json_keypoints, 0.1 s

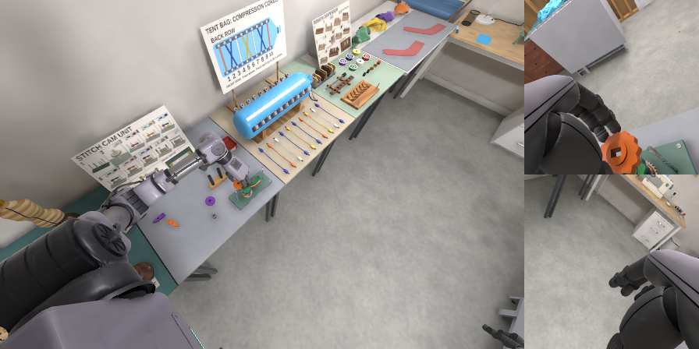R 455 -425 329, 0 0 -100, 100 0 0, 96, tips 15 -12 123, 26 105 124, 5 106 125, -16 106 122, -40 102 103. L 390 371 158, -1 -1 -100, -27 96 0, 43, tips 15 -16 124, 23 -74 126, 5 -73 125, -12 -42 56, -28 -40 51. Base. Head 45 62. Camera 205 45 916, 33 33 -88, 71 -71 0
{"right": {"points": [454.9, -424.6, 448.7, 396.9, -424.8, 328.7, 512.9, -424.8, 328.7], "thumb": [15.0, -12.0, 123.1], "index": [25.9, 105.4, 124.4], "middle": [5.0, 106.2, 125.3], "ring": [-16.1, 106.2, 121.7], "little": [-39.7, 102.0, 103.2]}, "left": {"points": [390.3, 371.6, 277.7, 381.2, 401.1, 157.6, 398.0, 340.7, 157.8], "thumb": [14.8, -15.6, 124.2], "index": [22.9, -73.5, 125.6], "middle": [5.0, -73.1, 125.3], "ring": [-11.7, -42.1, 55.7], "little": [-27.6, -39.7, 50.8]}, "base": [0.0, 0.0, 0.000], "head": [0.786, 1.083]}

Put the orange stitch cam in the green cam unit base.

{"right": {"points": [455.1, -424.8, 448.8, 397.1, -424.8, 328.8, 513.1, -424.8, 328.8]}, "left": {"points": [414.1, 366.9, 272.7, 407.3, 389.8, 152.7, 420.1, 343.7, 152.7], "thumb": [16.1, -27.7, 122.6], "index": [21.9, -66.1, 124.4], "middle": [5.0, -67.9, 124.0], "ring": [-11.6, -42.1, 55.6], "little": [-27.4, -39.8, 50.7]}, "base": [0.1, 0.0, 0.000], "head": [0.788, 1.080]}
